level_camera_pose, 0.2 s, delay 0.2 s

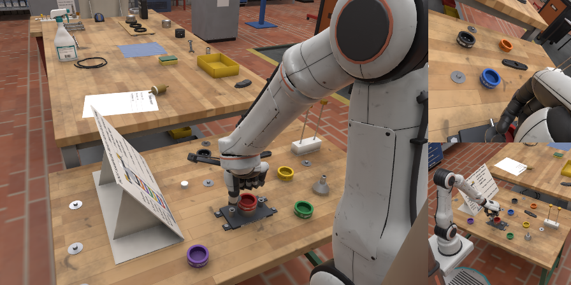R 82 645 692, -1 100 0, 29 1 96, 0, tips 24 53 155, 26 79 156, 9 62 96, -14 59 85, -30 57 77. Base. Camera 725, 2 55 84, 100 -3 0
R520661423499600500529501596000t500500500i500500500m500500500r500500500l500500500 B500500500

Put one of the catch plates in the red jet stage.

R530663427500600500534500594000t500504498i500498499m500501497r500501498l500501498
